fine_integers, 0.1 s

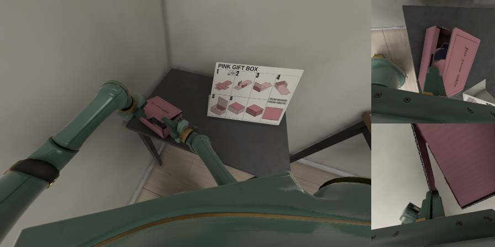R 475 21 974, 76 65 0, -19 22 -96, 2. L 505 116 995, 31 -18 -93, 59 -73 34, 0. Base. Camera 107 -13 1461, 56 -11 -82, -19 -98 0
47492,2063,97357,-13303,8667,-4394,181,50487,11561,99507,26645,9738,3336,0,0,0,0

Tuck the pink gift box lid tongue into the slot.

47453,2180,97317,-13379,8599,-4381,32,50444,11682,98863,26649,9738,3338,88,-11,-7,-4
